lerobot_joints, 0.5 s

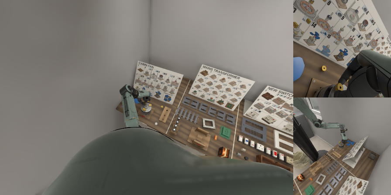R joints 3 20 68 -40 -84 60, 603 -162 109, -26 -11 -96, 40 -92 0, 6, tips 19 37 149, 21 72 150, 8 52 80, -13 49 71. Torso joints 834. Base. Head -17 57. Camera 96 -20 1001, 52 -16 -84, -30 -95 0
{"j1.pos": 3.5, "j2.pos": 20.4, "j3.pos": 68.1, "j4.pos": -39.8, "j5.pos": -84.5, "j6.pos": 59.9, "grip.pos": 5, "thumb_x.pos": 19.1, "thumb_y.pos": 37.3, "thumb_z.pos": 148.6, "index_x.pos": 21.3, "index_y.pos": 72.2, "index_z.pos": 150.0, "middle_x.pos": 8.0, "middle_y.pos": 52.1, "middle_z.pos": 79.8, "ring_x.pos": -13.4, "ring_y.pos": 49.1, "ring_z.pos": 71.2, "t1.pos": 834.2, "forward.pos": 0.0, "left.pos": 0.0, "turn_left.pos": 0.0, "pan.pos": -17.3, "tilt.pos": 57.3}

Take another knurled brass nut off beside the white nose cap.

{"j1.pos": 6.1, "j2.pos": 11.6, "j3.pos": 80.6, "j4.pos": -33.6, "j5.pos": -69.6, "j6.pos": 34.3, "grip.pos": 0, "thumb_x.pos": 19.1, "thumb_y.pos": 38.3, "thumb_z.pos": 148.1, "index_x.pos": 21.3, "index_y.pos": 71.3, "index_z.pos": 149.5, "middle_x.pos": 8.1, "middle_y.pos": 52.1, "middle_z.pos": 78.9, "ring_x.pos": -13.4, "ring_y.pos": 49.8, "ring_z.pos": 70.2, "t1.pos": 834.2, "forward.pos": 0.1, "left.pos": 0.0, "turn_left.pos": 0.0, "pan.pos": -17.4, "tilt.pos": 57.3}
